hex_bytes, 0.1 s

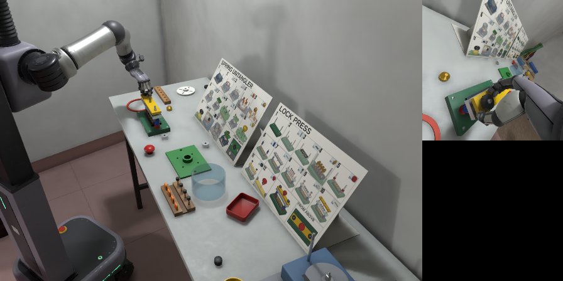R -313 764 1505, 1 100 -5, 72 -4 -69, 42, tips 13 12 104, 20 66 105, 6 67 105, -8 34 55. Base. Camera 887, -1 57 82, 100 2 0

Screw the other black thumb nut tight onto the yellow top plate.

81881175A80080080079F800800800800800800800800800800800800800800800
